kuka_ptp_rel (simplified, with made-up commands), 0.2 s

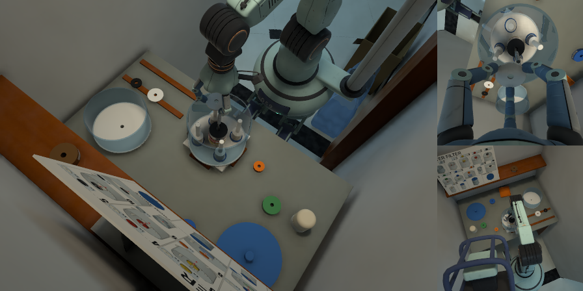R joints 10 -10 111 2 67 -12, 338 -59 225, 0 -1 -100, 100 2 0, 47, tips 0 -31 146, 27 15 146, -28 16 146. Torso joints 155. Base. Camera 713 192 916, -36 -22 -91, -62 79 6

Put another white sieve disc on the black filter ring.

PTP_REL {A1 -2.51, A2 0.58, A3 0.69, A4 -0.52, A5 -1.36, A6 2.63}
GRIP(32.7)
SET_index({index_x -0.6, index_y 1.0, index_z 0.4})
